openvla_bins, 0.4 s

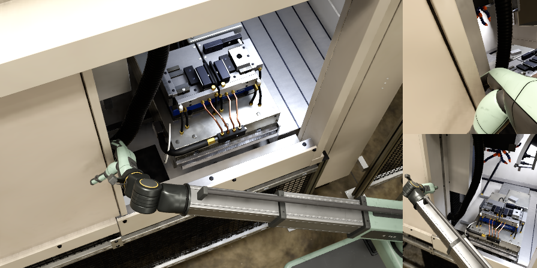R -277 79 1660, -77 14 62, 23 -85 47, 96, tips 15 -12 123, 25 99 126, 6 106 125, -10 40 66. Camera 1757, 2 -47 -88

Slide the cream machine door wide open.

181 100 157 129 119 108 251 128 129 128 127 134 127 128 127 128 128 128 128
